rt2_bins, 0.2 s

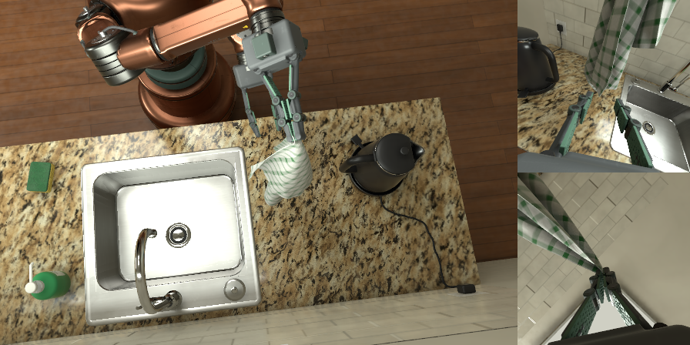R 769 -257 1542, 78 -61 -14, 58 63 52, 2. L 649 -167 1121, 72 -49 -50, -57 -82 0, 50. Camera 852 -467 2238, -12 16 -98, 79 62 0

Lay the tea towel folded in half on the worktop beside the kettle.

0 128 128 128 128 128 128 255 136 117 123 129 129 131 163
